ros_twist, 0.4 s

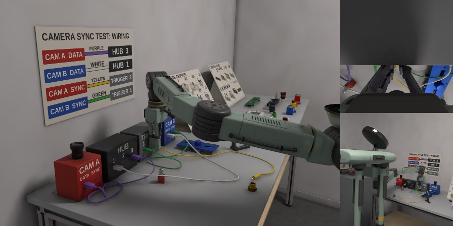R 855 -103 916, 2 0 -100, -2 -100 0, 11. Base. Camera 299 892 1330, 43 -87 -25, -89 -45 0

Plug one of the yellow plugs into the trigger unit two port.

twist: {linear: {x: 0.015, y: 0.000, z: -0.002}, angular: {x: 0.00, y: 0.00, z: 0.00}}
gripper: {position: 0.000}
cmd_vel: {linear: {x: 0.000, y: 0.000}, angular: {z: 0.000}}
